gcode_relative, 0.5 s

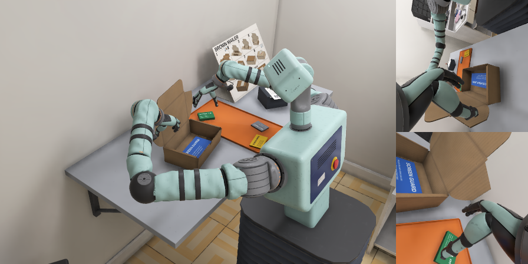R 623 -250 105, 1 2 -100, 74 67 2, 81, tips 13 -10 103, 18 89 104, 3 91 105. L 514 133 216, 40 -19 -89, 39 92 -3, 57, tips 12 -4 104, 18 -74 105, 4 -74 105. Base. Camera -336 1014 1098, 50 -63 -59, -78 -62 0

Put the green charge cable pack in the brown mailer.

T1 G91 G1 X25.2 Y-36.8 Z-1.1 A0.1 B0.1 C7.1 S80.6
T1 M100 (middle) 0.8 -1.1 0.6
T2 G91 G1 X0.1 Y-0.3 Z0.0 A0.0 B0.0 C0.0 S57.3
